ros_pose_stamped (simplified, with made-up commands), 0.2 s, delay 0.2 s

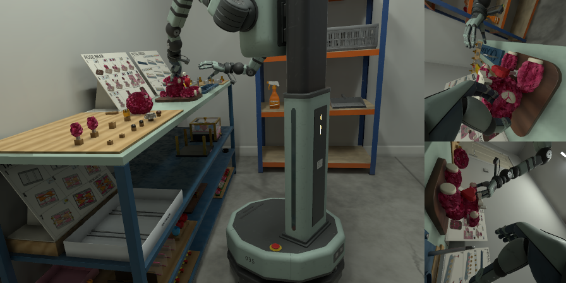R 631 -195 899, 81 46 -37, -10 73 67, 81, tips 13 -11 103, 18 89 104, 3 89 105, -11 90 102. L 584 79 895, 35 21 -91, -49 87 2, 32, tips 12 -16 104, 20 -60 106, 5 -61 105, -9 -36 47. Base. Camera -676 1108 1026, 67 -68 -28, -72 -69 -7
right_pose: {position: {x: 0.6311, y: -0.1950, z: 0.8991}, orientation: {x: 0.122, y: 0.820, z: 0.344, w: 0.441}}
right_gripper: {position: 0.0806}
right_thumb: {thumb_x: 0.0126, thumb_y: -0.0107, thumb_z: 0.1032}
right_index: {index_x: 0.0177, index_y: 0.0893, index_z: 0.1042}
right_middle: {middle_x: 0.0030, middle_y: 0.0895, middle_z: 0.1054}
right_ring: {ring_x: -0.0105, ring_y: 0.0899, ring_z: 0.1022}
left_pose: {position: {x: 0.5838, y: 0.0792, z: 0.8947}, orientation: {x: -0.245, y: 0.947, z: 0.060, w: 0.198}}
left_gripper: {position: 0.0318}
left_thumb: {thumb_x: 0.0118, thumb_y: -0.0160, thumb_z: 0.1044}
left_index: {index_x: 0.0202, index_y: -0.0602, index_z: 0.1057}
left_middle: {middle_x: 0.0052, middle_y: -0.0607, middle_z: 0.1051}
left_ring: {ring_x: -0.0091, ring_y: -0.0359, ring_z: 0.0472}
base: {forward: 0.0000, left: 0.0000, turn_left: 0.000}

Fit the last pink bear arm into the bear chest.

right_pose: {position: {x: 0.6313, y: -0.1949, z: 0.8989}, orientation: {x: 0.122, y: 0.820, z: 0.344, w: 0.441}}
right_thumb: {thumb_x: 0.0125, thumb_y: -0.0102, thumb_z: 0.1033}
right_index: {index_x: 0.0178, index_y: 0.0890, index_z: 0.1043}
right_middle: {middle_x: 0.0029, middle_y: 0.0897, middle_z: 0.1054}
right_ring: {ring_x: -0.0106, ring_y: 0.0899, ring_z: 0.1022}
left_pose: {position: {x: 0.5842, y: 0.0793, z: 0.8942}, orientation: {x: -0.245, y: 0.947, z: 0.061, w: 0.197}}
left_gripper: {position: 0.0343}
left_thumb: {thumb_x: 0.0118, thumb_y: -0.0148, thumb_z: 0.1045}
left_index: {index_x: 0.0202, index_y: -0.0607, index_z: 0.1062}
left_middle: {middle_x: 0.0052, middle_y: -0.0617, middle_z: 0.1051}
left_ring: {ring_x: -0.0091, ring_y: -0.0360, ring_z: 0.0472}
base: {forward: 0.0001, left: -0.0001, turn_left: 0.000}
